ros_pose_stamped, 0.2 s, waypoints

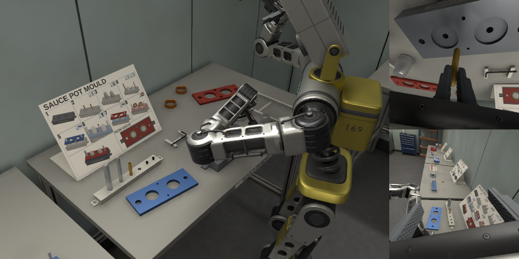R 312 -148 542, 56 82 -16, 79 -46 40, 110. L 345 -67 122, 33 -35 -88, 72 69 0, 10. Base. Camera 76 1055 944, 28 -75 -60, -94 -35 1
right_pose: {position: {x: 0.3123, y: -0.1482, z: 0.5421}, orientation: {x: -0.585, y: -0.488, z: -0.623, w: 0.177}}
right_gripper: {position: 0.1100}
left_pose: {position: {x: 0.3447, y: -0.0670, z: 0.1218}, orientation: {x: 0.380, y: 0.891, z: -0.098, w: 0.228}}
left_gripper: {position: 0.0104}
base: {forward: 0.0000, left: 0.0000, turn_left: 0.000}

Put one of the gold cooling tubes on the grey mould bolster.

right_pose: {position: {x: 0.3125, y: -0.1481, z: 0.5419}, orientation: {x: -0.585, y: -0.488, z: -0.623, w: 0.177}}
left_pose: {position: {x: 0.3271, y: -0.0763, z: 0.1076}, orientation: {x: 0.477, y: 0.815, z: -0.168, w: 0.282}}
left_gripper: {position: 0.0002}
